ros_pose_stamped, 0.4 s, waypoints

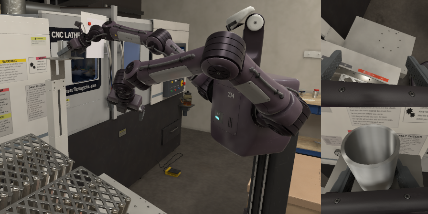R 677 -703 1542, 73 -46 -51, -53 -85 0, 62. L 459 -187 1360, -19 -70 -69, -85 47 -25, 110. Camera 676 844 1656, -32 -92 -25, -95 32 4
right_pose: {position: {x: 0.6775, y: -0.7026, z: 1.5421}, orientation: {x: 0.834, y: -0.240, z: 0.478, w: 0.135}}
right_gripper: {position: 0.0618}
left_pose: {position: {x: 0.4586, y: -0.1869, z: 1.3605}, orientation: {x: 0.425, y: -0.813, z: 0.292, w: 0.268}}
left_gripper: {position: 0.1098}

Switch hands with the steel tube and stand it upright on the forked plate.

right_pose: {position: {x: 0.6762, y: -0.7012, z: 1.5437}, orientation: {x: 0.834, y: -0.240, z: 0.479, w: 0.136}}
right_gripper: {position: 0.0518}
left_pose: {position: {x: 0.4581, y: -0.1863, z: 1.3607}, orientation: {x: 0.425, y: -0.813, z: 0.293, w: 0.268}}
